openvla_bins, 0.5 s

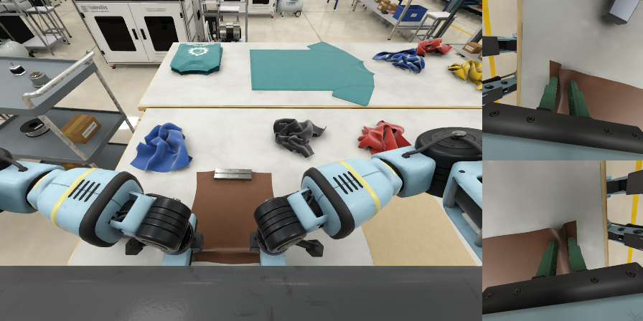R 64 237 483, 0 62 79, -2 79 -62, 19. L -129 236 484, 0 61 79, 1 -79 61, 20. Base. Head 0 52. Camera 1360, 0 -62 -79

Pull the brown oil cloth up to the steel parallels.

128 125 131 129 128 127 18 128 124 131 127 128 128 18 128 128 128 128 128
